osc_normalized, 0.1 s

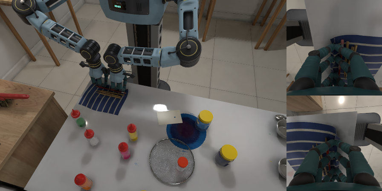R 348 -102 17, 0 0 -100, -100 5 0, 0, tips 19 -4 132, 19 7 133, -19 5 132, -19 -6 133. L 350 5 18, 0 0 -100, 100 0 0, 0, tips 19 6 132, 19 -5 132, -19 -8 132, -19 8 132. Base. Camera 867 312 735, -56 -20 -80, -29 96 -4

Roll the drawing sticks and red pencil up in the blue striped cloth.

[0.007, 0.001, 0.024, 0.001, 0.009, 0.000, 0.99, 0.000, 0.000, 0.000, 0.000, 0.000, 0.000, 0.000, 0.000, 0.000, 0.000, 0.000, 0.000, 0.007, -0.002, 0.021, 0.002, 0.009, 0.000, 0.99, 0.000, 0.000, 0.000, 0.000, 0.000, 0.000, 0.000, 0.000, 0.000, 0.000, 0.000, 0.000, 0.000, 0.000, 0.000]
